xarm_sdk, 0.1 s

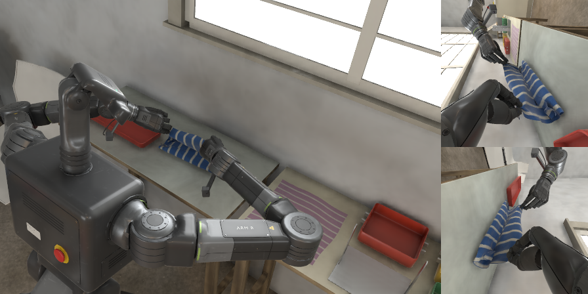R 532 -75 885, 78 3 -63, 4 100 9, 0, tips 15 42 125, 23 45 124, 7 50 126, -10 43 56, -22 42 50. L 531 159 884, 78 -6 -62, 0 100 -10, 0, tips 17 -42 125, 25 -52 126, 6 -47 125, -11 -43 56, -22 -42 50. Base. Camera -319 -608 1757, 65 41 -64, 58 -81 7
right.set_servo_cartesian([531.6, -75.1, 885.1, 171.9, 50.6, 171.5])
right.set_gripper_position(0)
right.move_thumb(15.3, 42.3, 124.7)
right.move_index(23.2, 45.3, 124.0)
right.move_middle(6.9, 49.5, 126.5)
right.move_ring(-10.0, 43.1, 55.7)
right.move_little(-21.7, 41.8, 50.5)
left.set_servo_cartesian([531.0, 158.8, 884.0, -171.0, 51.2, -172.8])
left.set_gripper_position(0)
left.move_thumb(17.2, -41.6, 124.7)
left.move_index(25.3, -52.2, 126.3)
left.move_middle(5.7, -46.6, 125.0)
left.move_ring(-10.6, -42.8, 55.9)
left.move_little(-22.2, -41.7, 50.3)
base.move(0.0, 0.0, 0.0)

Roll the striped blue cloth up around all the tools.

right.set_servo_cartesian([520.3, -74.7, 874.6, 171.6, 51.0, 171.2])
right.move_thumb(15.5, 52.5, 121.2)
right.move_index(22.1, 42.3, 122.4)
right.move_middle(5.7, 41.8, 122.4)
right.move_ring(-10.0, 42.7, 55.7)
right.move_little(-21.2, 41.5, 50.7)
left.set_servo_cartesian([518.9, 159.7, 874.6, -170.5, 51.6, -172.4])
left.set_gripper_position(3)
left.move_thumb(16.4, -53.7, 120.6)
left.move_index(22.2, -42.8, 122.8)
left.move_middle(5.3, -41.9, 122.1)
left.move_ring(-10.8, -42.9, 55.8)
left.move_little(-21.7, -41.7, 50.2)
base.move(0.0, -0.1, 0.0)
